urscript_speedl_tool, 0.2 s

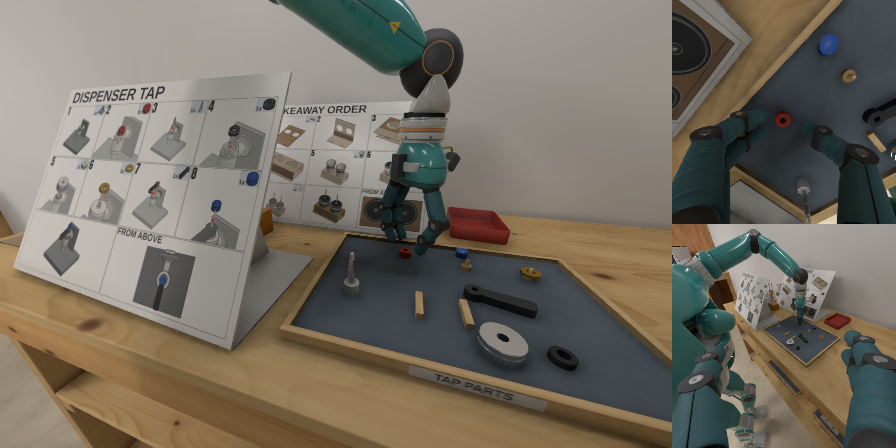R 335 -107 -126, -55 29 78, 82 3 57, 126, tips 0 -75 146, 12 74 147, -12 74 147. L 116 159 334, 0 100 0, 43 0 -90, 37, tips 0 28 146, 12 -27 147, -12 -27 147. Base. Head 48 22. Camera 1062, 0 37 93, 100 0 0

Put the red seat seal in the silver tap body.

speedl(in_tool([0.000, 0.000, 0.000, 0.00, 0.00, 0.00]), a=5) # right
rq_move(0) # right
set_thumb([0.000, 0.000, 0.000]) # right
set_index([0.000, 0.000, 0.000]) # right
set_middle([0.000, 0.000, 0.000]) # right
speedl(in_tool([-0.001, -0.002, 0.051, -0.01, 0.02, 0.00]), a=5) # left
rq_move(197) # left
set_thumb([0.000, -0.020, 0.000]) # left
set_index([0.000, 0.019, 0.000]) # left
set_middle([0.000, 0.019, 0.000]) # left
set_base([0.000, 0.000, 0.00])
set_head([0.00, 0.00])
